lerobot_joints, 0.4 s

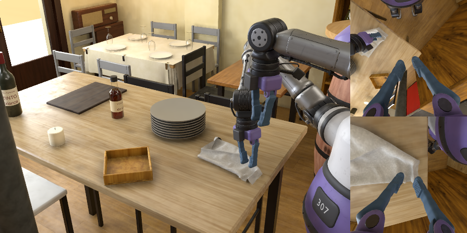R joints -34 134 46 130 128 -64 40, 334 -190 56, -6 15 -99, -35 92 16, 24. L joints 154 0 -119 69 -23 97 -118, 389 -9 309, 0 0 -100, -12 99 0, 17. Torso joints 281. Camera 738 740 711, -16 -88 -44, -98 19 -3
{"right_j1.pos": -33.8, "right_j2.pos": 133.9, "right_j3.pos": 46.0, "right_j4.pos": 129.7, "right_j5.pos": 127.6, "right_j6.pos": -64.3, "right_j7.pos": 40.1, "right_grip.pos": 24, "left_j1.pos": 154.0, "left_j2.pos": 0.4, "left_j3.pos": -119.1, "left_j4.pos": 69.5, "left_j5.pos": -23.0, "left_j6.pos": 97.0, "left_j7.pos": -117.7, "left_grip.pos": 17, "t1.pos": 281.4}

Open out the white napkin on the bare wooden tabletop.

{"right_j1.pos": -29.0, "right_j2.pos": 135.6, "right_j3.pos": 38.5, "right_j4.pos": 123.2, "right_j5.pos": 126.5, "right_j6.pos": -67.9, "right_j7.pos": 56.6, "right_grip.pos": 24, "left_j1.pos": 149.3, "left_j2.pos": -2.5, "left_j3.pos": -119.3, "left_j4.pos": 81.0, "left_j5.pos": -25.7, "left_j6.pos": 81.9, "left_j7.pos": -103.7, "left_grip.pos": 17, "t1.pos": 282.3}
